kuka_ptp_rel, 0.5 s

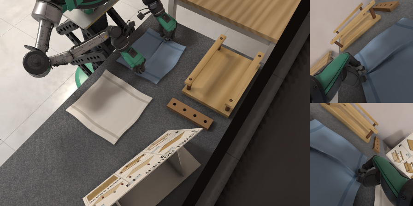R joints 46 63 -65 140 22 -81 75, 395 -152 19, 4 0 -100, 100 -1 4, 0, tips 15 35 125, 24 49 125, 7 51 127, -10 41 58, -21 40 52. L joints 30 38 -51 135 8 -95 60, 398 81 18, 3 0 -100, -100 1 -3, 2, tips 16 -29 124, 23 -46 124, 6 -46 125, -10 -40 60, -21 -40 54. Torso joints 230. Base. Camera 924 -774 1077, -30 42 -86, 82 57 0

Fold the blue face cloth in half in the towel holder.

R: PTP_REL {A1 1.01, A2 -0.08, A3 1.03, A4 0.47, A5 1.80, A6 -1.03, A7 -0.59}
R: GRIP(0.0)
R: SET_ring({ring_x -0.9, ring_y 0.6, ring_z -0.4})
R: SET_little({little_x -0.5, little_y 1.2, little_z -1.1})
L: PTP_REL {A1 0.93, A2 -0.58, A3 0.76, A4 0.41, A5 1.02, A6 -1.42, A7 -0.58}
L: GRIP(0.0)
L: SET_thumb({thumb_x 0.0, thumb_y -1.1, thumb_z -0.3})
L: SET_ring({ring_x -0.8, ring_y -1.9, ring_z -2.3})
L: SET_little({little_x -0.6, little_y -0.9, little_z -2.3})
